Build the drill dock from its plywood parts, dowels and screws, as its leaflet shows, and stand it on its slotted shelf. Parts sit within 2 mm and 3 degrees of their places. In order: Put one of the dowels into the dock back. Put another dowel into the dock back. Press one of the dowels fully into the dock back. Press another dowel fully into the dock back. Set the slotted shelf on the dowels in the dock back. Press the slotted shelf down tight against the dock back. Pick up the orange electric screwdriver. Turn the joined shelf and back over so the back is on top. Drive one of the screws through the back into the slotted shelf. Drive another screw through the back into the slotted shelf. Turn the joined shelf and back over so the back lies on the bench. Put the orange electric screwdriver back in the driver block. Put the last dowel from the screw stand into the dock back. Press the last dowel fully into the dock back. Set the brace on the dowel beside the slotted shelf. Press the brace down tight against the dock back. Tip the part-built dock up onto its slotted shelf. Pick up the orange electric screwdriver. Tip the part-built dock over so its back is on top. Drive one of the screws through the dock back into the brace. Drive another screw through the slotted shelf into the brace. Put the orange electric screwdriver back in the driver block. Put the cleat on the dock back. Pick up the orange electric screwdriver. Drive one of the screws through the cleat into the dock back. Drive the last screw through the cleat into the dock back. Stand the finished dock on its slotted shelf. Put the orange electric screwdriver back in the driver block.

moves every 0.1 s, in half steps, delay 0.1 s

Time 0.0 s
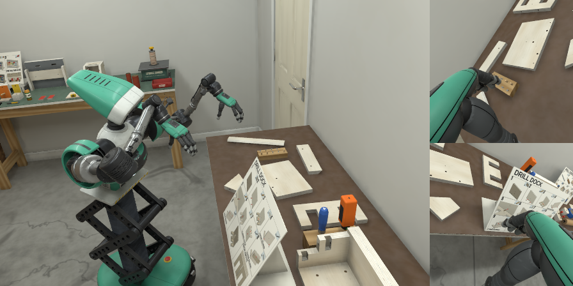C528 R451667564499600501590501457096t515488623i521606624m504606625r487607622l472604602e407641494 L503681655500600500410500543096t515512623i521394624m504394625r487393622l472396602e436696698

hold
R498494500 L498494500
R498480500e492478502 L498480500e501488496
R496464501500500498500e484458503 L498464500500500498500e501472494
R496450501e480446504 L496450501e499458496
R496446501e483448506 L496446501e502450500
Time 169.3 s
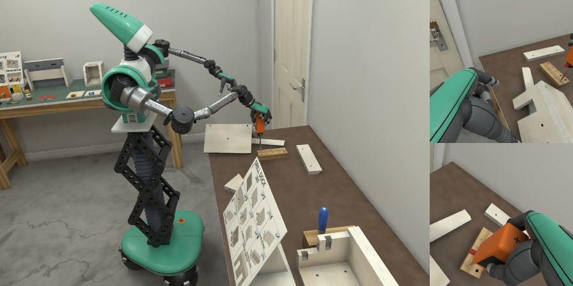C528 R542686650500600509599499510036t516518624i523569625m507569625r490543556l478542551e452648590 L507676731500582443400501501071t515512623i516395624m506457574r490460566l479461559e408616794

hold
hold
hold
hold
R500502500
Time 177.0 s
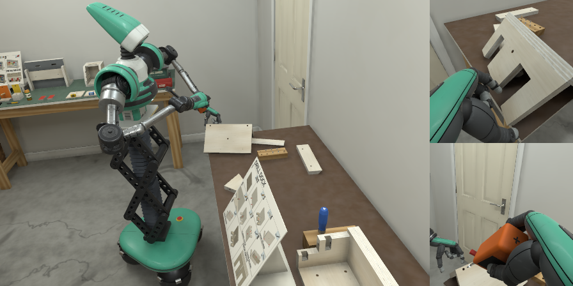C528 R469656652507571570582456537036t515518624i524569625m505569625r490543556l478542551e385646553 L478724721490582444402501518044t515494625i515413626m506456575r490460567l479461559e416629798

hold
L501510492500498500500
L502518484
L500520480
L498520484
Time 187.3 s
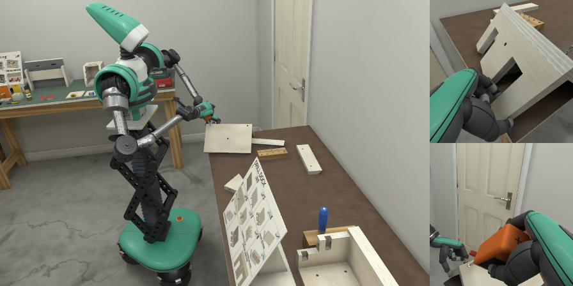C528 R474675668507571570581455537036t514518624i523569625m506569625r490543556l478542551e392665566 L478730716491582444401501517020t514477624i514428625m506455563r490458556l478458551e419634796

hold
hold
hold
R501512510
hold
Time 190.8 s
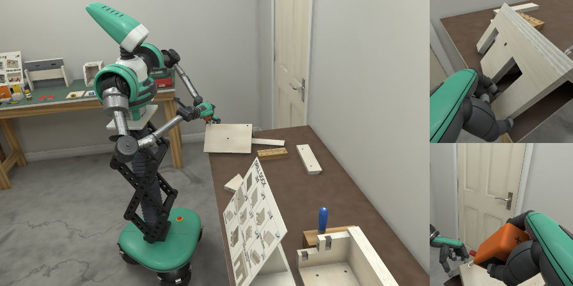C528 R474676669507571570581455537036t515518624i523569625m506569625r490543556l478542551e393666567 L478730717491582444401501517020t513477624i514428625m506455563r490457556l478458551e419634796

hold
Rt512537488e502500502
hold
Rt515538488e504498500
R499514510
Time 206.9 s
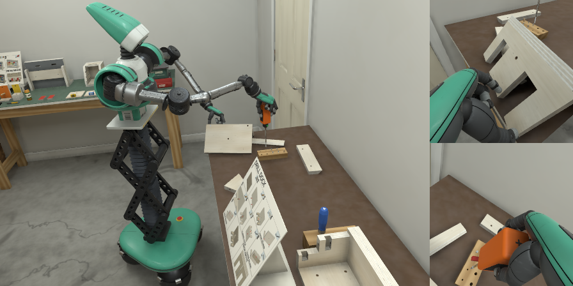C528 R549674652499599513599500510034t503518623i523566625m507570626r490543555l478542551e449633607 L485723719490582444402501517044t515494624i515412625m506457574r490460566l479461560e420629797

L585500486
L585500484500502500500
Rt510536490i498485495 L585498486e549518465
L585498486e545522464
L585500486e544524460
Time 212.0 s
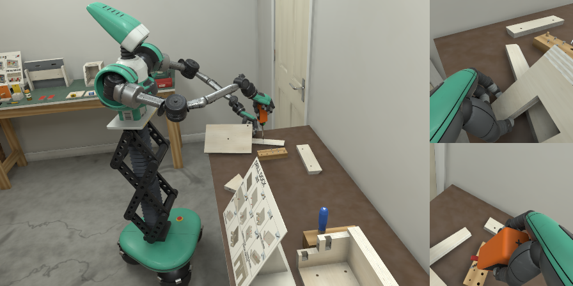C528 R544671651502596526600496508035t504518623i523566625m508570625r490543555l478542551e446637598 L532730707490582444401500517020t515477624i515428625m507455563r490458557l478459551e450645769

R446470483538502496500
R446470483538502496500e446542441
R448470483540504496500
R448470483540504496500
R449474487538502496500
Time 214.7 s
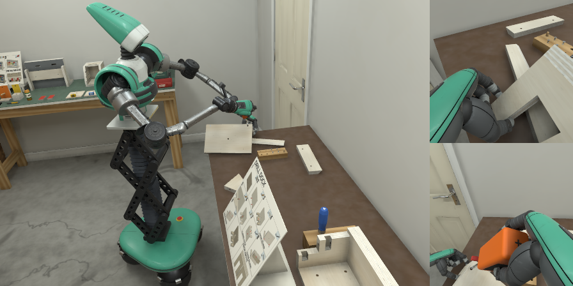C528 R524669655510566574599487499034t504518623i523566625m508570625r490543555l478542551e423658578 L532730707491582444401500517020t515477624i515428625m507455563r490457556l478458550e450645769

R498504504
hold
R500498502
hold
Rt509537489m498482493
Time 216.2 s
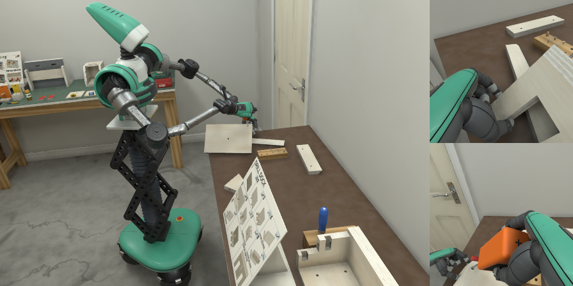C528 R525673658510566574599486499034t503518623i523565625m508570625r490543555l478542551e424659581 L532730707491582444401500517020t515477624i515428625m507455563r490457556l478458550e450645769

hold
R499512512t513536489
hold
hold
hold
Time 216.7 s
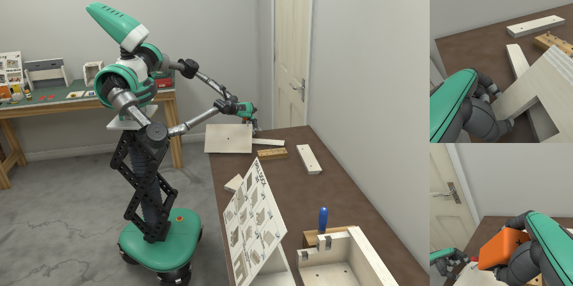C528 R525673659510566574599486499034t503519623i523565625m508570625r490543555l478542551e424660581 L532730707491582444401500517020t515477624i515428625m507455563r490457556l478458550e449645769

hold
R497512510
Rt514536490
R499512510
R499512512
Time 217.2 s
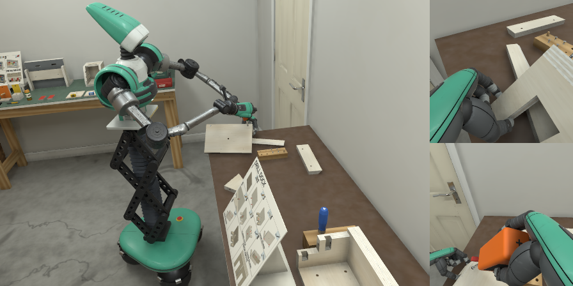C528 R525674659510566574599486499034t503519623i523565625m508570625r490543555l478542551e424660581 L532730707491582444401500517020t515477624i515428625m507455563r490457556l478458550e449645769

hold
hold
hold
hold
R499512512
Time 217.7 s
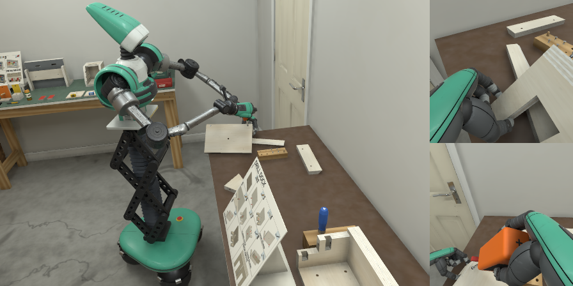C528 R525674659510566574599486499034t503518623i523565625m508570625r490543555l478542551e424660582 L532730707491582444401500517020t515477624i515428625m507455563r490457556l478458550e449645769

hold
hold
Rt515537489m497481492
hold
R497512512
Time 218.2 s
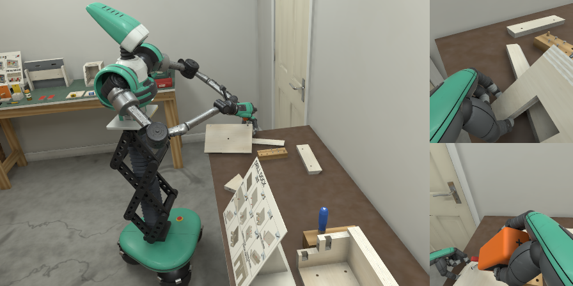C528 R526674659510566574599486499034t504518623i523565625m508570625r490543555l478542551e424660582 L532730707491582444401500517020t515477624i515428625m507455563r490457556l478458550e449645769

hold
hold
R499514510
hold
hold
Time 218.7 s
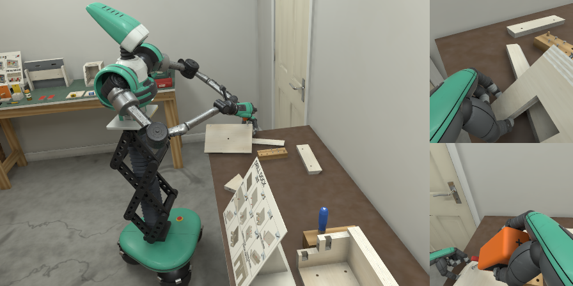C528 R526674660510566574599486499034t504518623i523565625m507570625r490543555l478542551e424660582 L532730707491582444401500517020t515477624i515428625m507455563r490457556l478458550e449645769

R497512512
hold
R499512512
R499514512
hold
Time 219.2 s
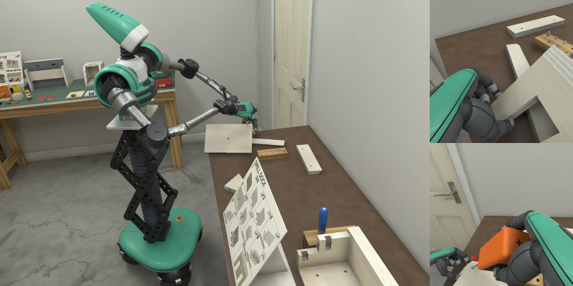C528 R526674660510566574599486499034t504518623i523565625m507570625r490543555l478542551e424660582 L532730707491582444401500517020t515477624i515428625m507455563r490457556l478458550e449645770

hold
hold
hold
R497514512
hold
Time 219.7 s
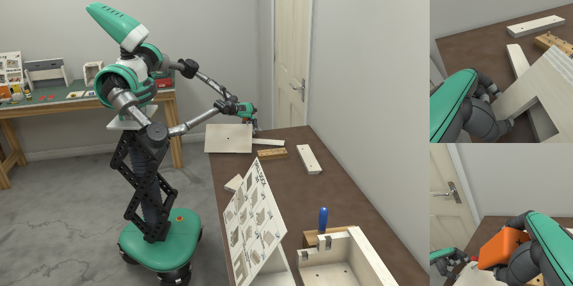C528 R526674660510566574599486499034t504518623i523565625m507570625r490543555l478542551e424660582 L532730707491582444401500517020t514477624i515428625m507455563r490457556l478458550e449645770

hold
hold
hold
hold
hold
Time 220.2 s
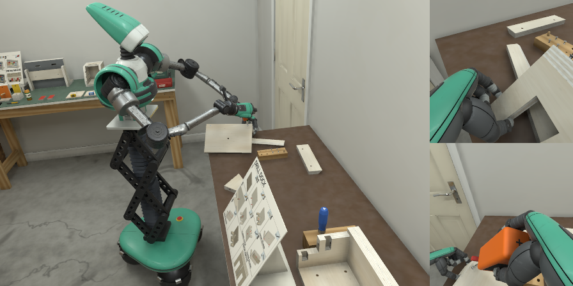C528 R525675660510566574599486499034t504518623i523565625m507570625r490543555l478542551e424660582 L532730707491582444401500517020t514477624i515428625m507455563r490457556l478458550e449645770

R499512510
hold
hold
hold
R499512510
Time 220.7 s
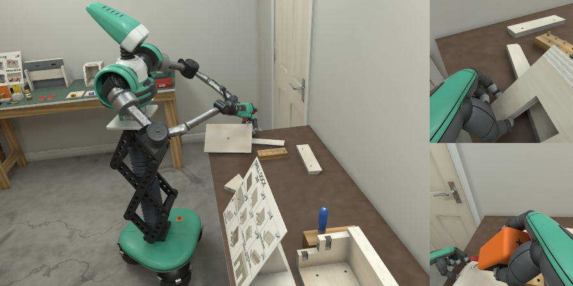C528 R526675660510566574599486499034t504518623i523565625m507570625r490543555l478542551e424660582 L532730707491582444401500517020t514477624i515428625m507455563r490457556l478458550e449645770

hold
R497514512
Lt508461484i507540483
hold
R499514510
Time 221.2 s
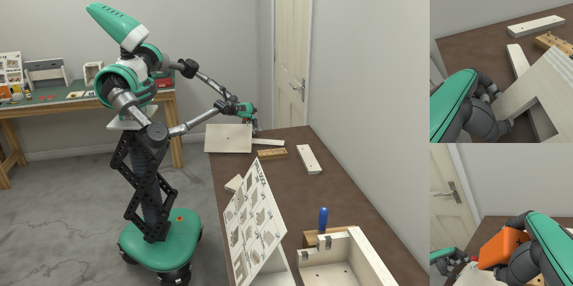C528 R526675660510566574599486499034t504518623i523565625m507570625r490543555l478542551e424660582 L532730707491582444401500517020t514477624i515428625m507455563r490457556l478458550e449645770

hold
hold
hold
hold
R499514512
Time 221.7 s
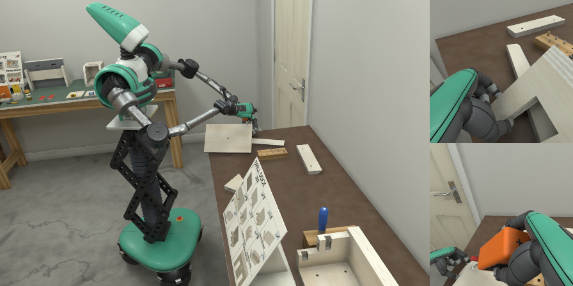C528 R526675660510566574599486499034t504518623i523565625m507570625r490543555l478542551e424660582 L532730707491582444401500517020t514477624i514428625m507455563r490457556l478458550e449645770

hold
hold
hold
hold
hold
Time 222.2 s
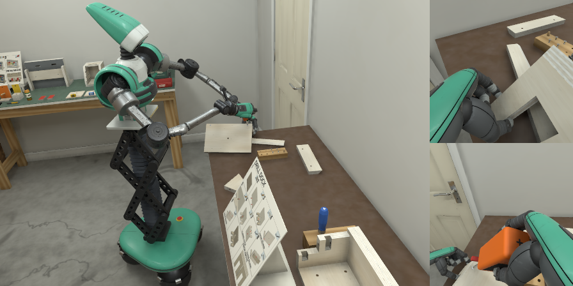C528 R526675661510566574599486499034t504518623i523565625m507570625r490543555l478542551e424660583 L532730708491583444401500517020t514477624i514428625m507455563r490457556l478458550e449645770

hold
hold
hold
R499514512
hold
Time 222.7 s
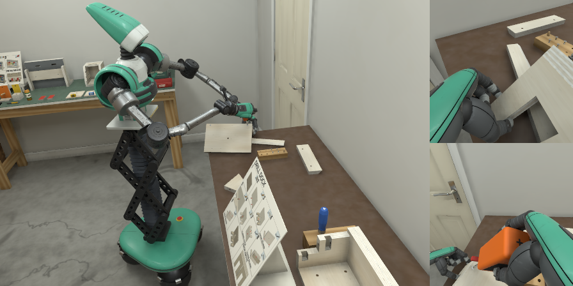C528 R526675661510566574599486499034t504518623i523565625m507570625r490543555l478542551e424660583 L532730708491583444401500517020t514477624i514428625m507455563r490457556l478458550e449645770

hold
hold
L499500492
hold
hold
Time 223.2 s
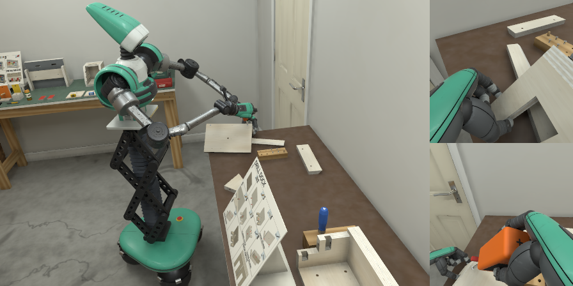C528 R526675661510566574599486499034t504518623i523565625m507570625r490543555l478542551e424660583 L532730708491583444401500517020t514477624i514428625m507455563r490457556l478458550e449645770

hold
R499516510
hold
hold
R499514512
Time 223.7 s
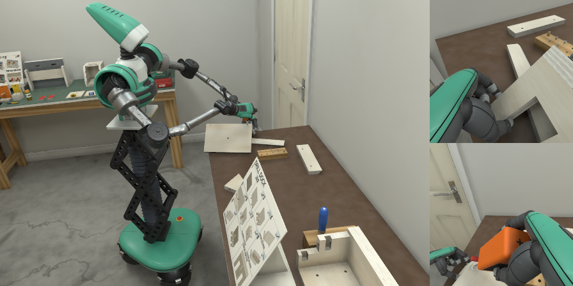C528 R526675661510566574599486499034t504518623i523565625m507570625r490543555l478542551e424660583 L532730708491583444401500517020t514477624i514428625m507455563r490457556l478458550e449645770

hold
hold
hold
hold
hold
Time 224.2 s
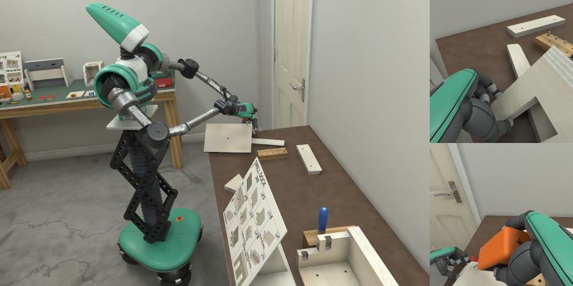C528 R526675661510566574599486499034t504518623i523565625m507570625r490543555l478542551e424660583 L532730708491583444401500517020t514477624i514428625m507455563r490457556l478458550e449645770

hold
hold
hold
hold
hold
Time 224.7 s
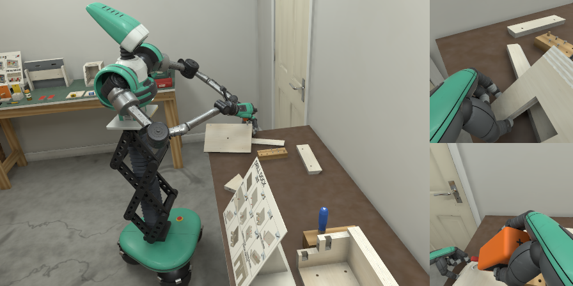C528 R526675661510566574599486499034t504518623i523565625m507570625r490543555l478542551e424660583 L532730708491583444401500517020t514477624i514428625m507455563r490457556l478458550e449645770

R499514510
hold
Lt510461484
hold
hold
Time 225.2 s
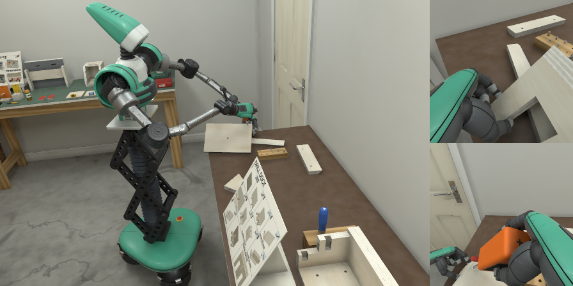C528 R526675661510566574599486499034t504518623i523565625m507570625r490543555l478542551e424660583 L532730708491583444401500517020t514477624i514428625m507455563r490457556l478458550e449645770

hold
hold
hold
hold
hold
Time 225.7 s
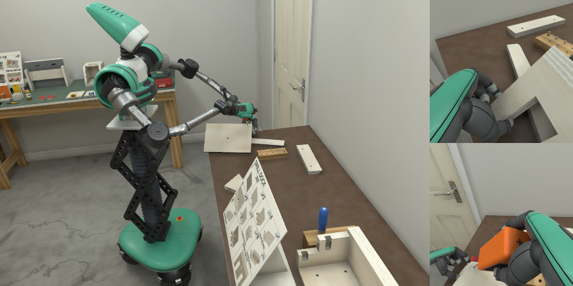C528 R526675661510566574599486499034t504518623i523565625m507570625r490543555l478542551e424660583 L532730708491583444401500517020t514477624i514428625m507455563r490457556l478458550e449645770

hold
R499514510
R499516510
R499516512
R499518512
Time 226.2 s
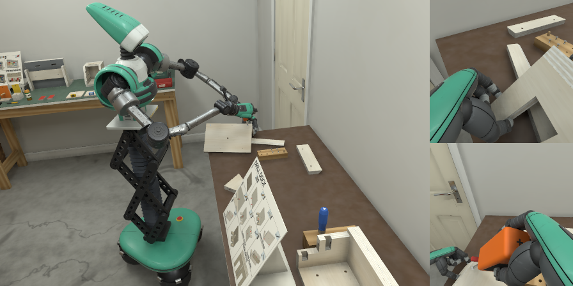C528 R526675661510566574599486499034t504518623i523565625m507570625r490543555l478542551e424660583 L532730708491583444401500517020t514477624i514428625m507455563r490457556l478458550e449645770

hold
hold
hold
hold
R499518512
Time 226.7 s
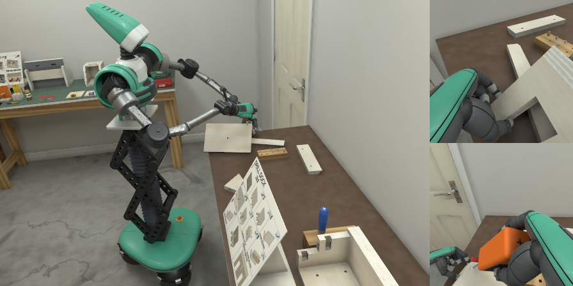C528 R526676661510566574599485500034t503518623i523565625m507570625r490543555l478542551e425660583 L532730708491583444401501517020t514477624i514428625m507455563r490457556l478458550e449645770

hold
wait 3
Rt517537489i497485495m499481492
hold
hold
R499518512
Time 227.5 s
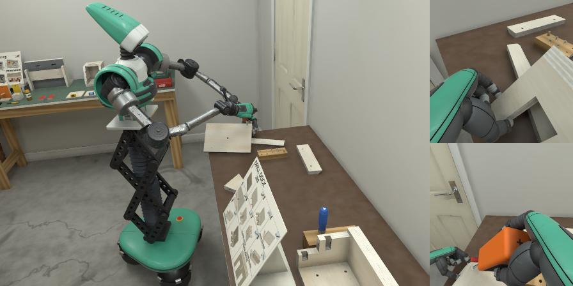C528 R526676661510566574599485500034t503518623i523565624m509570625r490543555l478542551e425660583 L532730708491583444401501517020t514477624i514428625m507455563r490457556l478458550e449645770

Rm497482493
Rt514537490i499487496m496482494
hold
hold
hold
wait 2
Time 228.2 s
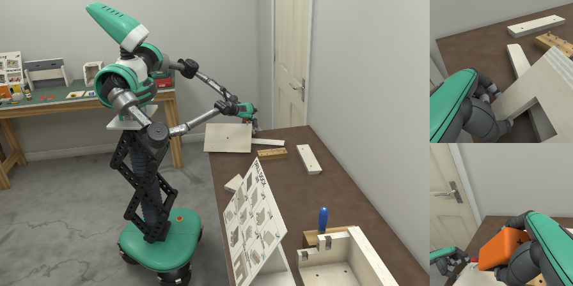C528 R526676661510566574599485500034t503518623i524565625m508570625r489543555l478542551e425660583 L532730708491583444401501517020t514477624i514428625m507455563r490457556l478458550e449645770

hold
Lt511461484
hold
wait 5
R498508504
R495500494
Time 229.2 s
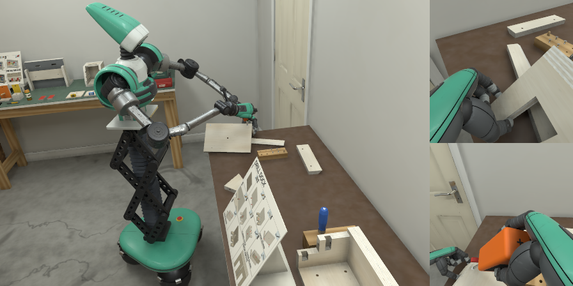C528 R526676661510566574599485500034t503518623i524565625m508570625r489543555l478542551e425660583 L532730708491583444401501517020t514477624i514428625m507455563r490457556l478458550e449645770

R495490488
R494478480
R493460467t509537489i498484495
R487448453498502500500
R476446440492502503500e480478460
